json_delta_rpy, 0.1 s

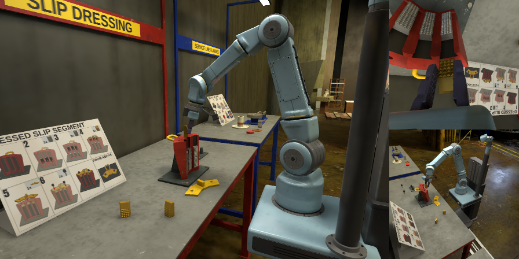R 492 -39 223, 22 11 -97, -43 90 0, 25. Base. Camera 66 818 440, 41 -88 -22, -91 -42 0

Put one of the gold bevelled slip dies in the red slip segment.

{"arm": {"position": {"x": 0.4, "y": 0.0, "z": -1.8}, "grip": 0.00}}
